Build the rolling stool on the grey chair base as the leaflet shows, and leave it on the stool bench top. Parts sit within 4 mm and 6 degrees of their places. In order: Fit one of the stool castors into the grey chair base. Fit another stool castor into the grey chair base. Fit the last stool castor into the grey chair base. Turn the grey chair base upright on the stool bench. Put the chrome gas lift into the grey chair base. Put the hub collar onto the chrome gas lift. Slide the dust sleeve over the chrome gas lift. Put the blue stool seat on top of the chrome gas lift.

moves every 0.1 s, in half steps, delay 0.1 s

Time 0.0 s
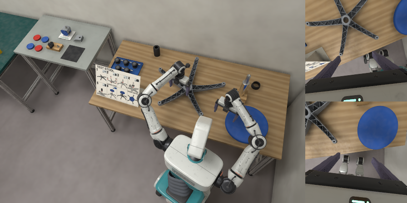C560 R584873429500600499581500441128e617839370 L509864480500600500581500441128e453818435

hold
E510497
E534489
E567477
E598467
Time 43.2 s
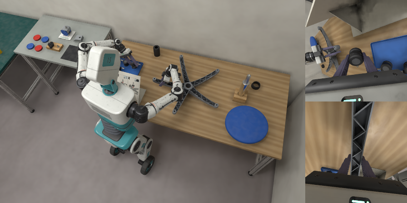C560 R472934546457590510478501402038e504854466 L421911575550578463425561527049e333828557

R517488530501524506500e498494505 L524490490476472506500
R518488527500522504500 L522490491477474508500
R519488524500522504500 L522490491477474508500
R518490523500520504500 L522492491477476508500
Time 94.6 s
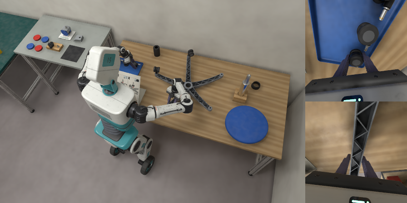C560 R493942489477594473577500436037e520850439 L412949606534594503490500599049e344847557

R500500500500500500490 L500500500500500500490
R500500500500500500490 L500500500500500500490
R500500500500500500490
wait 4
L500492500
R498498501500502500500 L500480500
R493498505500504500500 L500454500
R489498509500508500500 L502428499
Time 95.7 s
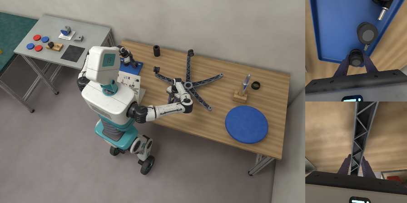C560 R492942490477594473576500435038e520850439 L412946605534594503490500599049e342844558

R482498514500512500500 L503414501
R476500521500514500500e496498515 L503414497
R473500524500518500500 L504430494496494500500e488454498
R474500526500518500500 L508448488490486498500
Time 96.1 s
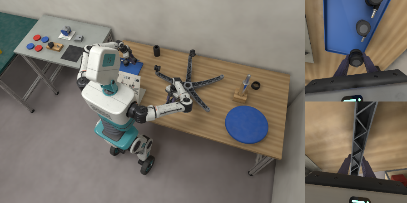C560 R489942492475594475571500430038e519850441 L413930605534594503490500599049e338835558

R475502528502518499500 L514468483483480496500
R476502530501520497500 L520482481481474495500
R477502532500520500500 L522492480481470495500
R478500531500518500500 L524492479480470493500
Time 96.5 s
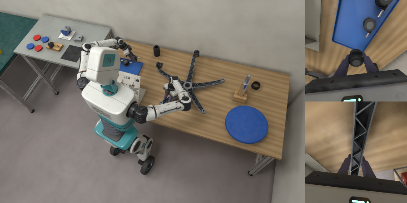C560 R483942499472594479560500420038e518852445 L416922602536593498475511596049e338830558

R478502531500518500500 L522492480478470494500
R481502532500520500500 L519492479479470496500
R484502533500520500500 L519492479479472496500
R484502533500520500500 L521490478479472496500
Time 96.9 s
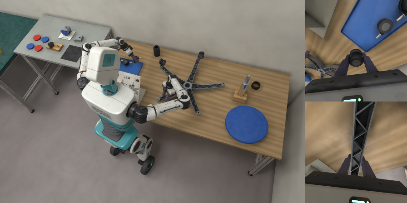C560 R478942506470594484548500412038e516853449 L421920598540591493454527585049e339830558

R484500535500520500500e488498523 L522490480477472497500
R485500537498520501500 L522492480478472499500
R487500536500520500500 L520492481478472499500
R491500534500520500500 L520490481478472499500
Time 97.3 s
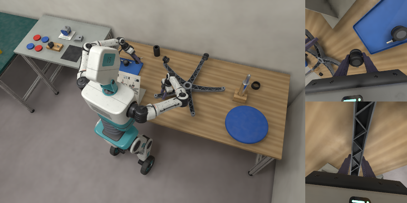C560 R474942514467594488535500406038e513853453 L425917593545588487438541567049e340830558

R493498534498520501500 L520486481478472499500
R494498533498522501500 L520486481476472499500
R494496533499522503500 L520488481476472499500
R497494534499522503500 L522488480476474499500
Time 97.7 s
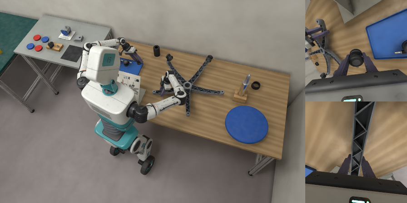C560 R471942522465594492522500402038e510854457 L430915589549585481426552543049e341830558

R500490535499524503500 L522488480476474499500
R502488536500524504500 L521490482475472502500
R505488537500524504500 L520490481475474502500
R507488536500524504500 L520488481475474502500
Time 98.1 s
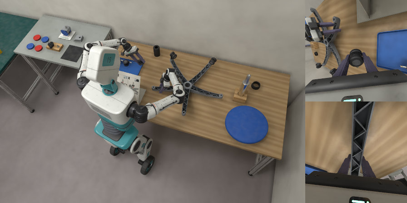C560 R470940530461592497508500400038e508855461 L435912585553581476419557516049e343830558

R509486535499524503500 L518488481475474502500
R509486535501524502500 L519490483475474502500
R510488535502526504500 L521490482475474502500
R510490533502524504500 L520490481473476503500
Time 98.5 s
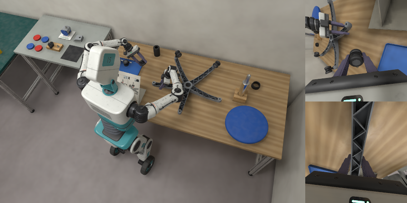C560 R471937539457590503492500400038e505856465 L439910581557577471418555485049e344830558

R513490531501524502500 L518488481473476503500
R514488533501524502500e501490506 L519488483473476503500e509494501
R516488532501524502500 L520488485474476505500
R519488533502524504500 L518488486472476506500
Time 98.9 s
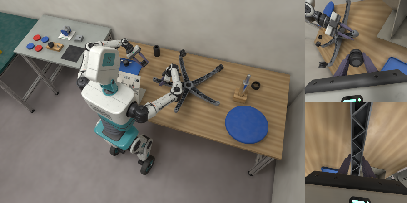C560 R472935545455589509480500402038e503855466 L443908577561572467421549462049e345830558

R519488533502526504500 L517488484472478506500
R518488532503524503500 L517490484471478504500
R516490528503522501500 L520490485472476506500
R515490524501520502500 L520490485472478506500
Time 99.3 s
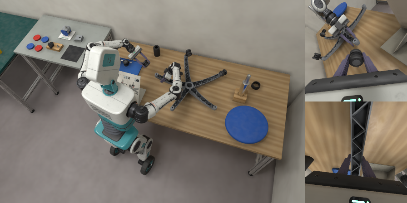C560 R476932553454587517465500406038e502855468 L447906574564567463429534439049e347830558

R513490520501516502500 L520490485472478506500
R510492513501514502500 L518490486472478506500
R507496506 L517488484472480506500
R504498500 L517488484470480506500
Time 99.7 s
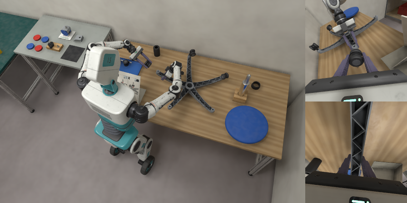C560 R478930557454586522457500410038e501855469 L451904571568562460440516422049e349831558

L516490487470480506500
L515490489470480506500
L515488489471480508500
L515488489471482508500
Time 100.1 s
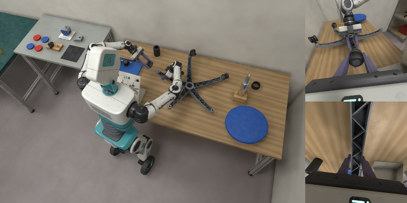C560 R478930558454586522457500410038e501855470 L455902568571556457453493412049e350831558

L517490488470482506500
L518492490470482506500
L518490490470482506500
L515490489469482509500
